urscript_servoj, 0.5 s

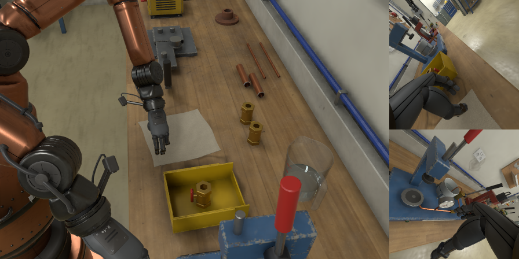R joints -34 51 -21 84 -38 23 50, 613 3 277, 0 0 -100, 100 0 0, 81, tips 13 -10 103, 18 89 104, 3 90 105, -11 90 102. L joints 82 45 32 119 37 9 -137, 321 381 60, 0 -1 -100, -84 55 -1, 28, tips 13 -19 105, 20 -59 105, 6 -59 105, -8 -34 56. Torso joints 265. Camera 844 -148 827, -43 59 -69, 80 59 1
servoj([-0.5870, 0.8830, -0.3623, 1.4625, -0.6635, 0.4014, 0.8652]) # right
rq_move(0) # right
set_thumb([0.013, -0.010, 0.103]) # right
set_index([0.018, 0.089, 0.104]) # right
set_middle([0.003, 0.090, 0.105]) # right
set_ring([-0.011, 0.090, 0.102]) # right
servoj([1.4357, 0.7938, 0.5538, 2.0725, 0.6541, 0.1630, -2.3827]) # left
rq_move(166) # left
set_thumb([0.013, -0.019, 0.105]) # left
set_index([0.020, -0.059, 0.105]) # left
set_middle([0.006, -0.059, 0.105]) # left
set_ring([-0.008, -0.034, 0.056]) # left
set_torso([0.265])

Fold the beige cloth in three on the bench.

servoj([-0.5880, 0.8825, -0.3630, 1.4635, -0.6638, 0.4011, 0.8660]) # right
servoj([1.3636, 0.8533, 0.5195, 2.0433, 0.6456, 0.1096, -2.3644]) # left
rq_move(165) # left
set_thumb([0.013, -0.019, 0.104]) # left
set_index([0.020, -0.060, 0.105]) # left
set_middle([0.006, -0.060, 0.105]) # left
set_ring([-0.008, -0.034, 0.055]) # left
